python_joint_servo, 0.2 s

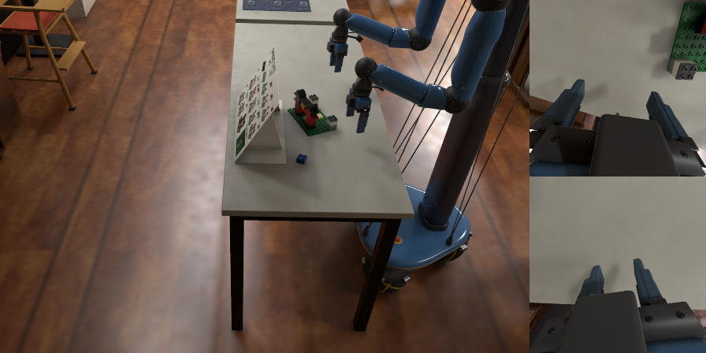R joints 18 -4 106 0 -103 -32, 395 -316 98, 0 0 -100, 25 -97 0, 46. L joints -16 -6 114 0 -107 30, 378 127 122, 0 0 -100, 22 -97 0, 94. Torso joints 787. Base. Camera 777 1619 1203, -4 -74 -67, -100 2 4
right.servo_j([0.309, -0.064, 1.858, 0.002, -1.798, -0.559])
right.gripper.move(0.046)
left.servo_j([-0.288, -0.113, 1.986, 0.003, -1.869, 0.515])
left.gripper.move(0.094)
torso.move(0.787)
base.move(0.000, 0.000, 0.000)

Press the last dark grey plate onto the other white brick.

right.servo_j([0.308, -0.064, 1.857, 0.001, -1.797, -0.559])
left.servo_j([-0.218, -0.158, 2.028, -0.001, -1.869, 0.439])
